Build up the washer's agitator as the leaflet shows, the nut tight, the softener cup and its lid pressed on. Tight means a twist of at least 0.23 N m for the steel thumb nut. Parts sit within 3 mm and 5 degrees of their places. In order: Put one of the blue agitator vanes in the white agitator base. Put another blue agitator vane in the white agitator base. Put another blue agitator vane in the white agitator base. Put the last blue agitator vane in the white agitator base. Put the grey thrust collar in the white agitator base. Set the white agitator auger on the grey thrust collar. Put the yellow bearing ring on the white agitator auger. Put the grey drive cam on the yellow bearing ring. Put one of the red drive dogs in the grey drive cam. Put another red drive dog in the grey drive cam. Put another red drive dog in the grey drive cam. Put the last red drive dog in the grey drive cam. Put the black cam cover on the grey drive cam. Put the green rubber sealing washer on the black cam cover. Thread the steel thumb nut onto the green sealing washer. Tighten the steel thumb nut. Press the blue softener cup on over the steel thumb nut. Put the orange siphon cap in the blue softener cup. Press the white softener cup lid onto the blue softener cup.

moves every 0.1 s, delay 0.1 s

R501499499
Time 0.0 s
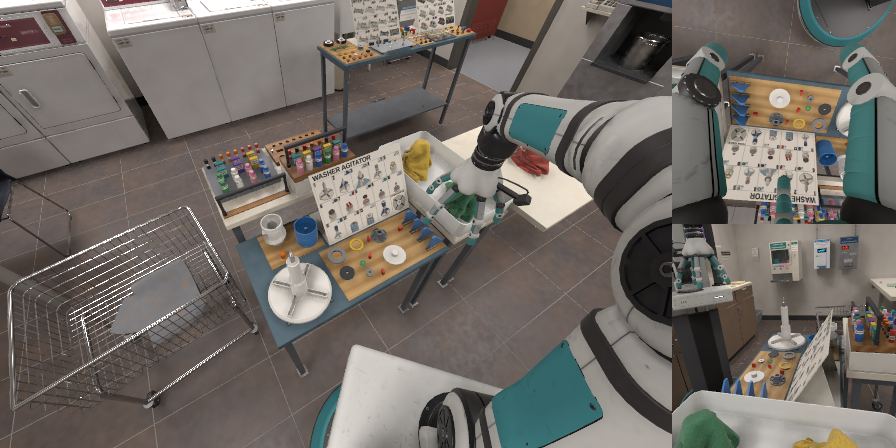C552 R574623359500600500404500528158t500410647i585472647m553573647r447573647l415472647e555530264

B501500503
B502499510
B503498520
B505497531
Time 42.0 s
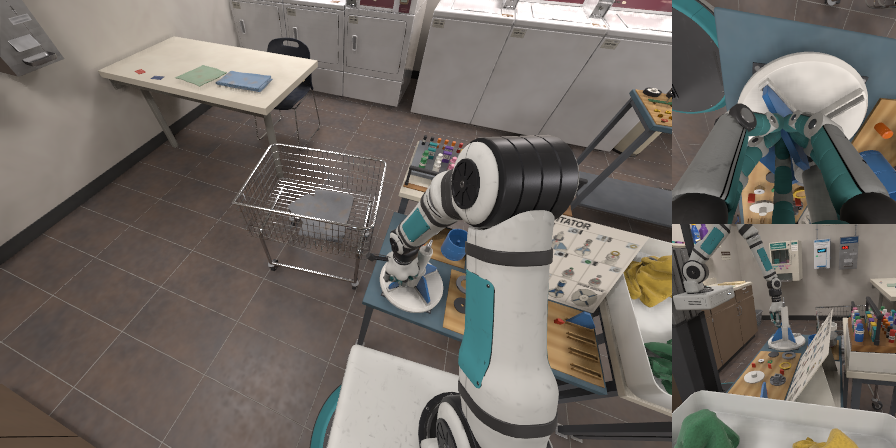C552 R552706355512599505592487537012t500487644i509497646m509510645r490511645l490497646e548552307

R501505499m489494494
R501504499
R500502499
hold
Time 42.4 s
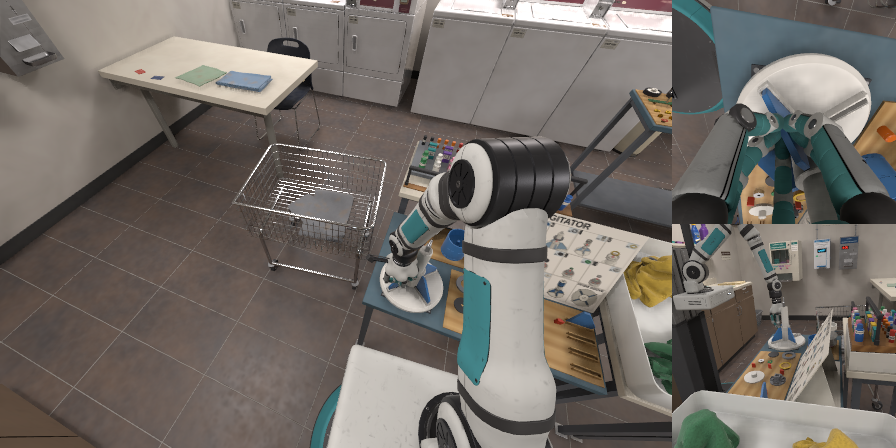C552 R552708355512599505592487537012t500487644i509497646m509510646r490512645l490497646e548553309

hold
Ri488504492m491493494r507496496l514502492
Rt501500500i494502496m495497497r504499498l507501496
Ri500500501m499500500r501500500l499500500
Rt500499500i501500500m500501500r500501500
R501500499m500501500r500501500
Rt500498500i501500499r500501500l500499500
Rt500498500i501499500m500501500r500502500l499499500
Rt500493501i505498500m503505500r497505500l494498500
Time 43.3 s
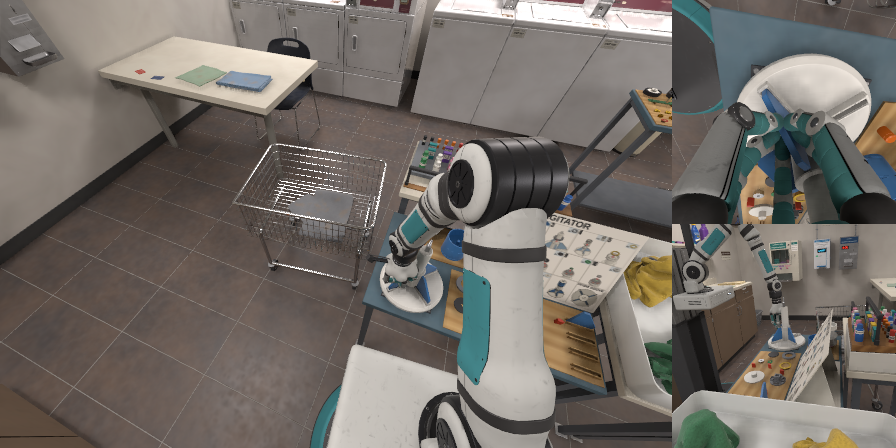C552 R552708355512599505592487537016t500486644i511497647m511512646r489513646l488497647e548553309

Rt500489502i512496500m505510500r494510500l486495499
Rt500490502i513496500r494510501l488495500
Rt500495501m503505500r497505501
Rt500499501r500500501
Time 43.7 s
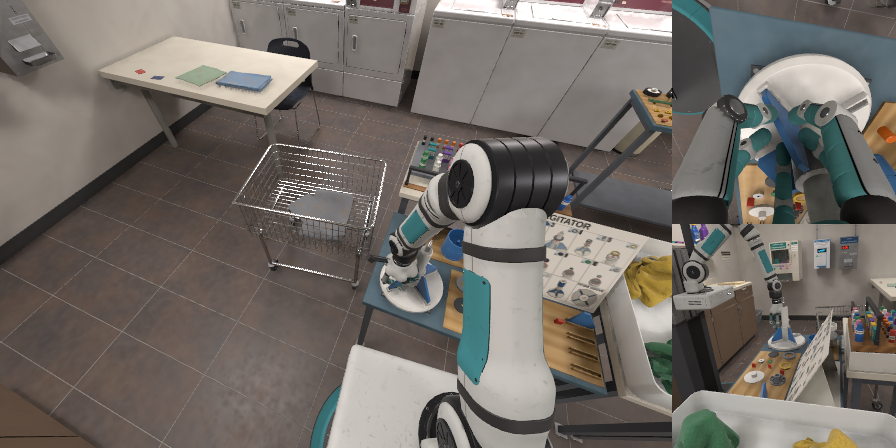C552 R552708355512599505592487537036t500475646i522493646m515520646r483522646l477493646e548553309

Ri502499500
R500492499r502499500
R500481498t500499500r501500500
R501470498t500496500i503499500m501503500r499502500l497499500
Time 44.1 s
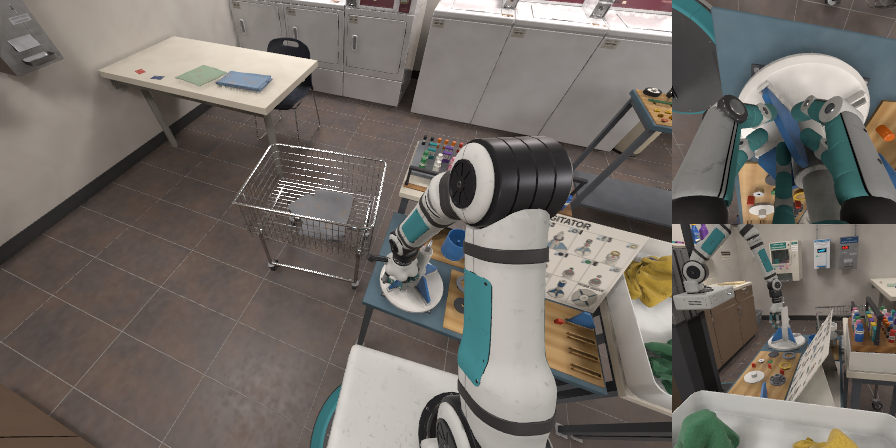C552 R552706355512599505592487537036t500475647i525492646m516521646r484521647l475492647e548553308

R501463499500499500500
R501456498500497500500t500498500
R502450496499495500500
R503447494499494501500
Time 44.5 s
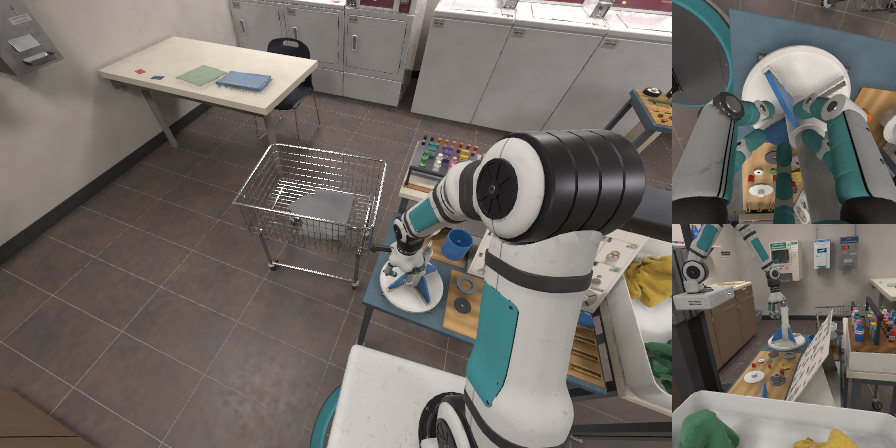C552 R552688354512599506591487540041t500471647i527491646m517523646r483523647l472491647e548543296

R505447492499494501500
R508449489499494500500
R511451486498493500500
R515455483498492500500
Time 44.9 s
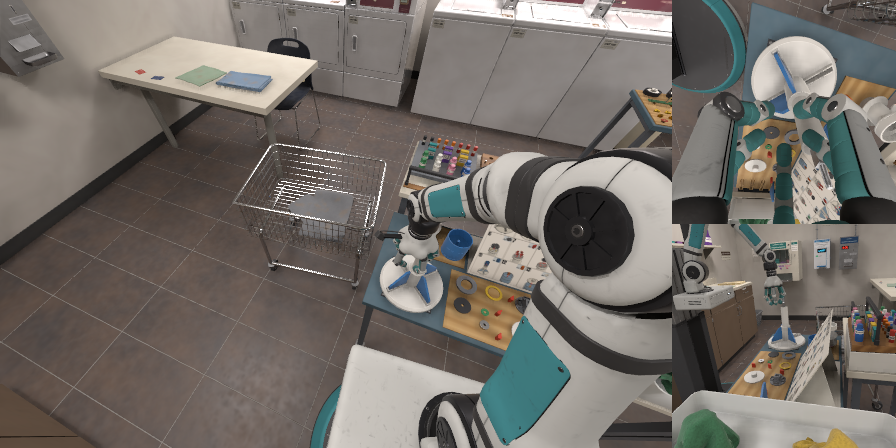C552 R555665350510599506586488549042t500471647i528491646m517524646r483523647l472491647e550533276

R520460481499492500500
R526467478499492501500
R532475476498491501500
R539482477498490500500
